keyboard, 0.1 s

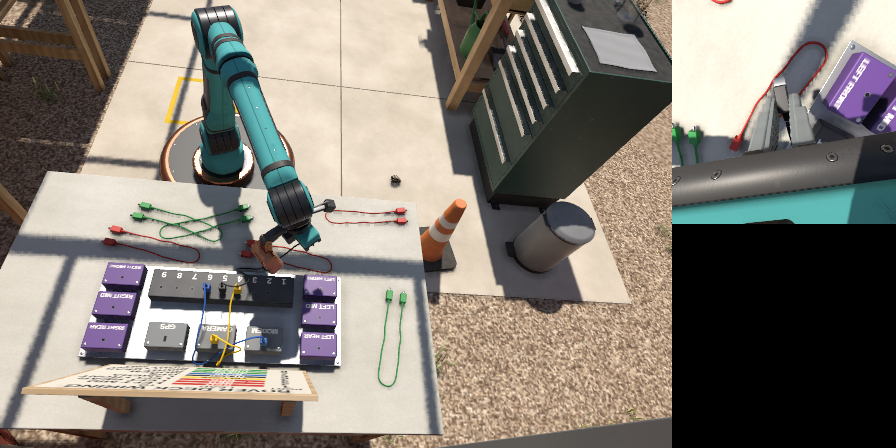R 50 929 513, 19 97 15, 64 -1 -77, 13. Camera 1889, 12 85 52, 99 -14 0

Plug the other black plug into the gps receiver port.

> a16 r20 s13 k3 q7 j2 x13
